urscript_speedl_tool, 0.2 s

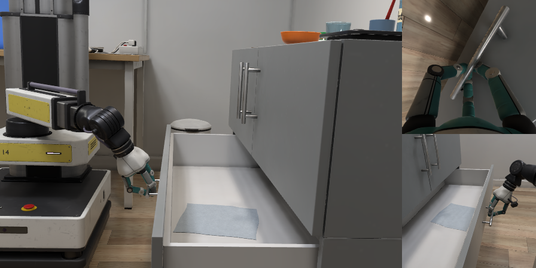R -129 392 1140, 47 85 25, 87 -49 5, 0, tips 0 -10 142, 5 2 147, -4 0 145. Camera 765, 1 19 98, 100 -4 0

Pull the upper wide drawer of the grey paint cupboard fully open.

speedl(in_tool([0.027, -0.217, -0.119, 0.04, 0.12, 0.01]), a=5)
rq_move(212)
set_thumb([0.000, 0.000, 0.000])
set_index([0.000, 0.000, 0.000])
set_middle([0.000, 0.000, 0.000])
